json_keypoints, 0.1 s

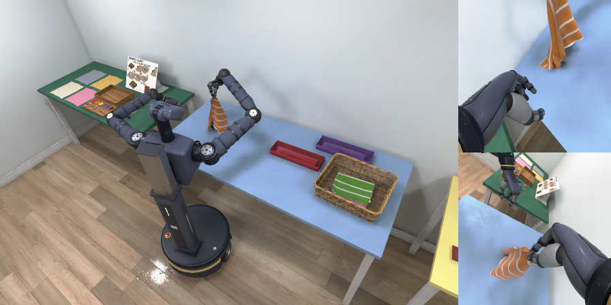R 528 -83 348, 4 7 -100, 46 89 8, 0, tips 14 38 126, 17 51 126, 6 45 63, -11 43 56, -22 42 51. L 503 229 195, 3 -3 -100, -74 67 -4, 23, tips 15 -21 124, 15 -74 125, 6 -43 74, -10 -40 65, -21 -39 59. Base. Camera -918 -794 1336, 66 30 -69, 32 -94 -10
{"right": {"points": [524.0, -91.8, 467.7, 523.7, -92.2, 347.3, 532.9, -74.5, 348.9], "thumb": [14.5, 38.0, 125.7], "index": [16.6, 51.2, 125.5], "middle": [6.4, 45.0, 62.8], "ring": [-10.5, 43.2, 55.7], "little": [-22.0, 41.8, 50.9]}, "left": {"points": [500.0, 232.0, 315.4, 487.4, 243.1, 194.7, 519.2, 214.6, 196.3], "thumb": [15.3, -20.9, 123.9], "index": [15.3, -74.1, 125.0], "middle": [6.4, -43.3, 73.5], "ring": [-10.2, -40.1, 65.3], "little": [-21.3, -38.7, 59.0]}, "base": [0.0, 0.0, 0.000]}

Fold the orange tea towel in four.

{"right": {"points": [519.0, -102.2, 489.3, 520.1, -99.8, 368.9, 529.2, -82.1, 371.0], "thumb": [15.6, 53.3, 120.8], "index": [18.5, 38.7, 120.9], "middle": [6.4, 44.7, 62.9], "ring": [-10.7, 43.5, 55.4], "little": [-21.3, 41.0, 51.2]}, "left": {"points": [502.7, 226.7, 309.0, 492.7, 236.4, 187.6, 523.9, 202.5, 191.1], "thumb": [14.4, -18.2, 124.7], "index": [14.6, -75.5, 125.7], "middle": [6.4, -43.0, 73.9], "ring": [-10.0, -40.2, 66.0], "little": [-21.3, -39.0, 59.7]}}
